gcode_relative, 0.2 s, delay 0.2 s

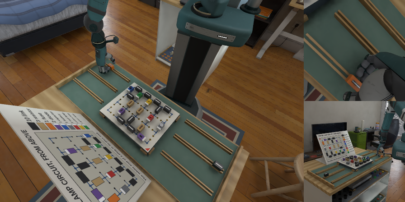R 313 -368 42, -59 13 -80, 78 -16 -60, 24, tips 15 35 124, 22 73 99, 5 76 104. Base. Camera 785 68 599, -53 -20 -83, -43 90 5

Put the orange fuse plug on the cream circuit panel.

G91 G1 X-1.0 Y-0.3 Z-0.5 A0.0 B0.0 C0.0 S24.1
